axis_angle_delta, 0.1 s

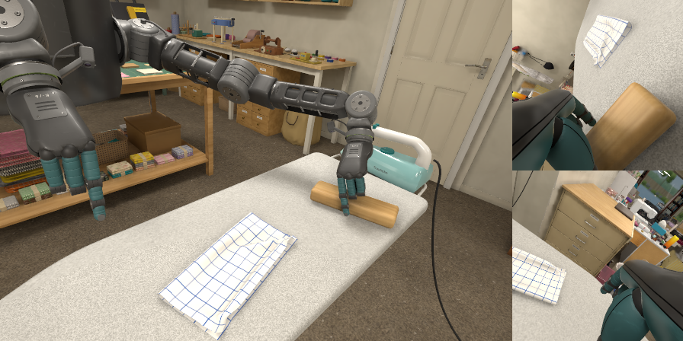R 552 -133 1059, 1 0 -100, 100 -7 1, 71, tips 15 -12 123, 15 104 124, 6 43 74, -10 40 66. L 737 374 904, 31 7 -95, -20 98 1, 61, tips 15 5 124, 15 -98 126, 6 -43 74, -10 -40 66. Base. Camera 943 -229 1296, -57 66 -49, 73 68 6

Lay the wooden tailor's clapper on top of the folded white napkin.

right gripper: 7.1; thumb: 0.0 0.0 0.0; index: 0.0 0.2 0.0; middle: 0.0 0.0 0.0; ring: 0.0 0.1 0.0
left position: 0.0 0.0 0.0; gripper: 5.4; thumb: 0.1 -0.7 0.0; index: 0.0 0.6 0.0; middle: 0.0 0.0 0.0; ring: 0.0 0.0 0.0
base: 0.0 0.0 0.0
